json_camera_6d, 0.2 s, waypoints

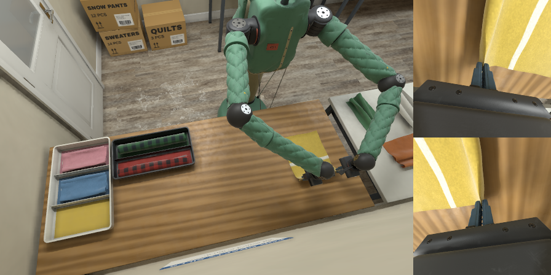R 564 233 1232, -2 35 94, 22 92 -34, 4. L 772 192 1251, -2 34 94, -22 -92 33, 4. Base. Camera 1272, 1 -43 -90
{"right": {"position": [0.564, 0.233, 1.232], "rotation": [0.975, -0.196, 0.100, 0.219, 0.915, -0.338], "gripper": 0.004}, "left": {"position": [0.772, 0.192, 1.251], "rotation": [-0.975, 0.200, -0.098, -0.221, -0.918, 0.331], "gripper": 0.004}, "base": [0.000, 0.000, 0.000]}

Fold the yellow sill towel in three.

{"right": {"position": [0.561, 0.210, 1.228], "rotation": [0.975, -0.195, 0.102, 0.220, 0.862, -0.457], "gripper": 0.004}, "left": {"position": [0.768, 0.168, 1.248], "rotation": [-0.975, 0.199, -0.100, -0.223, -0.865, 0.450], "gripper": 0.004}, "base": [0.000, 0.000, 0.000]}
